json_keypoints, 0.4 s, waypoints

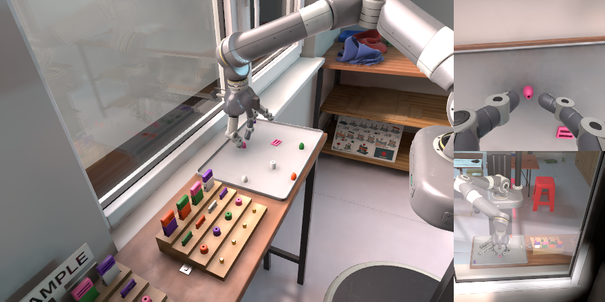R 624 -55 43, -1 -5 -100, -17 -98 5, 24, tips 0 -25 176, 30 125 157, 0 22 179, -30 125 157. Camera 271 692 552, 40 -72 -56, -90 -44 -8
{"arm": {"points": [624.3, -48.3, 163.1, 627.4, -33.3, 42.1, 619.8, -76.2, 44.4], "thumb": [0.0, -24.9, 176.3], "index": [30.3, 124.5, 157.0], "middle": [0.0, 22.0, 178.6], "ring": [-30.3, 124.9, 156.7]}}

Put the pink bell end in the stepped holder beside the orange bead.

{"arm": {"points": [624.4, -48.4, 149.2, 627.4, -33.4, 28.2, 619.9, -76.4, 30.5], "thumb": [0.0, -25.0, 176.2], "index": [30.3, 124.8, 156.7], "middle": [0.0, 22.1, 178.5], "ring": [-30.3, 125.3, 157.0]}}
